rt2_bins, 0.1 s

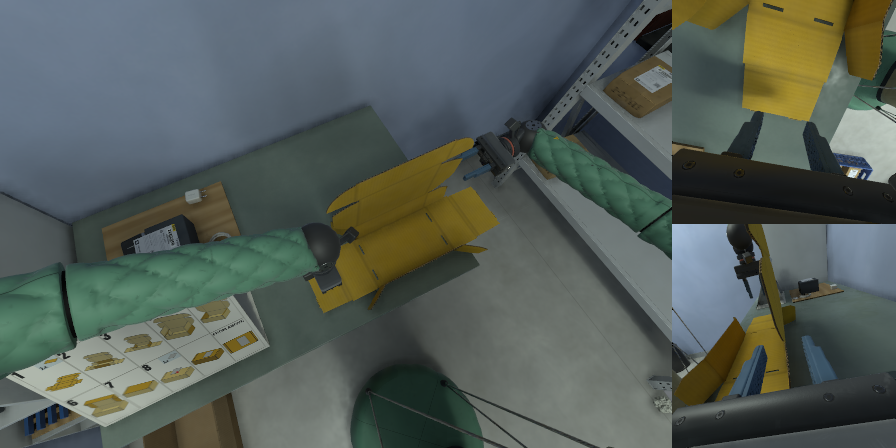R 681 -369 926, 1 99 -10, 100 -1 2, 45. L 577 97 922, 0 0 -100, -100 -1 0, 50. Base. Camera 393 127 1655, 37 -14 -92, -43 -90 -3

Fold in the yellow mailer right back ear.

0 131 127 122 124 130 128 144 126 116 127 128 128 128 138 128 128 128
